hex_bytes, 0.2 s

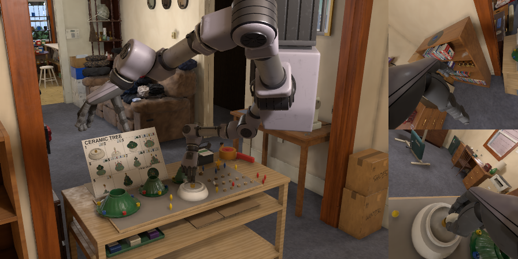R -7 833 1755, 1 100 0, -20 0 -98, 18, tips 15 30 124, 22 62 125, 5 63 125, -11 40 61, -27 38 55. L -245 320 1015, 0 100 0, 98 0 -21, 96, tips 15 12 123, 26 -105 124, 5 -106 125, -16 -106 122, -40 -102 103. Base. Camera 1788, 0 31 95, 100 0 0

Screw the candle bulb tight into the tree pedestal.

8028078028157F7CCCFA37FE82C7EF8007F47F38007ED7F77FF8007DF80080D7F3800800800800800800000800800800800800800800800800800800800800800800800800800
